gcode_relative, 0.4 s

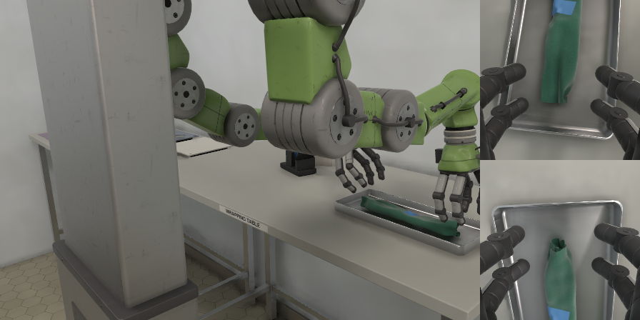R 567 -190 946, -1 -13 -99, -100 5 0, 62, tips 18 -39 146, 18 39 147, -18 39 147, -18 -39 147. L 574 59 955, 3 -57 -82, -100 -6 0, 62, tips 19 39 146, 18 -39 147, -18 -39 147, -18 39 147. Base. Camera -326 -585 1321, 59 76 -27, 79 -62 -4

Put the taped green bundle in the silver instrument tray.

T1 G91 G1 X1.6 Y8.6 Z-0.1 A0.9 B0.5 C6.7 S50.7
T1 M100 (thumb) 0.0 6.7 0.2
T1 M100 (index) 0.0 -6.4 0.0
T1 M100 (middle) 0.0 -6.5 -0.3
T1 M100 (ring) 0.0 5.9 -0.3
T2 G91 G1 X-5.7 Y7.5 Z4.4 A0.0 B0.0 C0.0 S62.6
